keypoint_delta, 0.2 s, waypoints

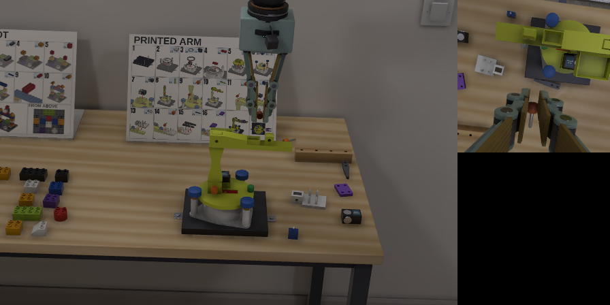R 102 773 1621, -1 100 1, -100 -1 2, 14. Base. Camera 1813, 2 48 88, 100 -4 0

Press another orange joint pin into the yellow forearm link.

R469471452486499497514500497
